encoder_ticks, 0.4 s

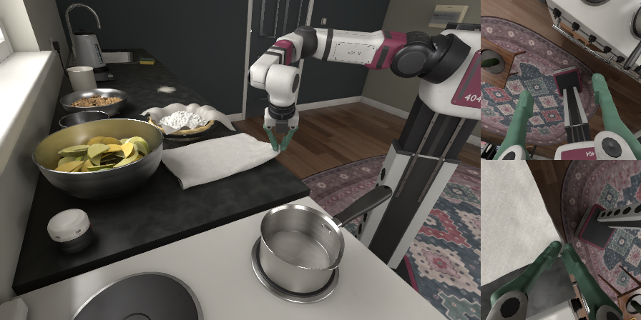R joints -17 92 84 -87 91 157, 239 -511 51, -29 3 -96, -20 98 9, 4. L joints 112 5 8 -156 115 -158, 527 -20 306, 0 0 -100, 0 -100 0, 100. Torso joints 776. Camera 906 -442 398, -82 -23 -52, -30 95 5
1858,3099,3003,1061,3085,3832,4,3327,2105,2141,269,3353,255,100,776

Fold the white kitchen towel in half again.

1858,3097,3013,1059,3079,3850,5,3324,2106,2147,269,3355,256,100,776
